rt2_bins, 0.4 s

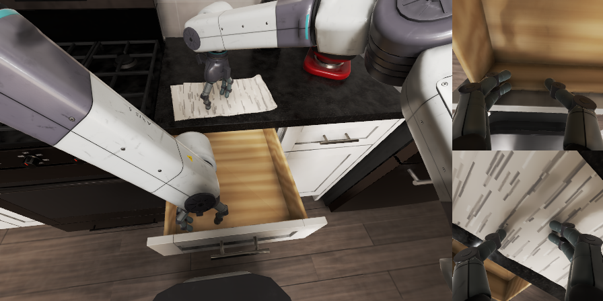R 712 -50 932, 4 2 -100, 71 -71 2, 70, tips 0 -44 145, 12 43 146, -12 42 146. L 330 21 839, -21 0 -98, 0 -100 0, 55, tips 0 37 146, 12 -35 147, -12 -35 147. Camera 181 -10 1353, 59 -9 -81, -12 -99 2

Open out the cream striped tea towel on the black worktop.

0 116 153 162 126 130 128 169 128 137 128 128 119 128 128 119 128 140 128 191 128 127 128 145 128 128 128 128 128 128 128 128 128
